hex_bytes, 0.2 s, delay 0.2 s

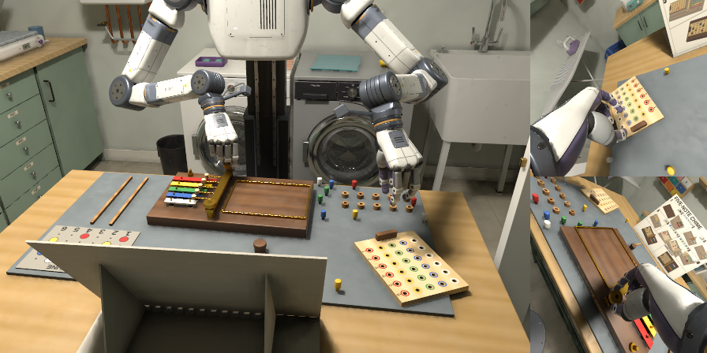R -109 554 1092, 0 100 -1, 37 0 -93, 11, tips 10 30 125, 19 66 126, 6 45 69, -10 42 61, -22 41 56. L 259 502 832, 0 100 1, -30 -1 95, 12, tips 11 -26 124, 21 -72 125, 6 -34 78, -12 -67 121, -18 -33 68. Base. Camera 1490, -1 48 88, 100 2 0

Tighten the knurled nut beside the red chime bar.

800800800800800800D747DF7488267EB8B8825800800800800800800800800800800800800800800800E0F800800800800800800800800800800800800800800800800800800
